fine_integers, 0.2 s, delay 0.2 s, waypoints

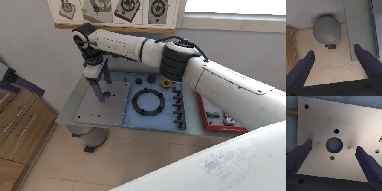R 571 8 62, -1 -1 -100, -90 44 1, 103. L 591 286 144, 28 -13 -95, -44 -90 0, 93. Base. Head -20 52. Camera 141 -26 519, 58 -21 -79, -34 -94 0
57062,758,6184,16615,-26540,-2,10348,59074,28551,14365,29598,-6791,4678,9348,0,0,0,-3499,9060

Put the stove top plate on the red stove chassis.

57143,850,6086,16656,-26594,11,10348,59066,28547,14365,29601,-6766,4729,9348,-57,3,-2,-3492,9043
